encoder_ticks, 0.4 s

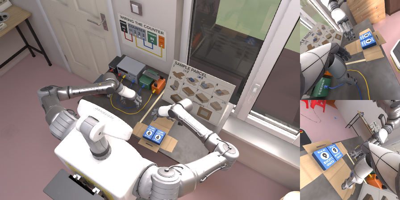R joints 53 32 -69 101 79 -53 -47, 542 36 114, 15 10 -98, -38 92 3, 99, tips 9 -7 134, 25 108 136, 7 109 135, -11 109 131. L joints 20 62 -39 116 76 -52 -27, 521 267 123, 0 -1 -100, -38 93 -1, 72, tips 11 -7 134, 25 -95 136, 6 -95 136, -11 -96 131. Torso joints 808. Base. Camera -136 -376 1463, 46 34 -82, 55 -84 -4
2646,2413,1268,3201,2949,1448,1511,99,9,-7,134,25,108,136,7,109,135,-11,109,131,2280,2751,1609,3373,2912,1452,1743,72,11,-7,134,25,-95,136,6,-95,136,-11,-96,131,808,0,0,2048

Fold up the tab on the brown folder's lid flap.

2646,2413,1268,3200,2951,1448,1508,99,9,-7,133,25,108,136,7,109,135,-11,110,131,2282,2750,1608,3372,2912,1450,1744,72,12,-7,134,24,-94,136,6,-95,136,-11,-96,131,808,-10,88,1938
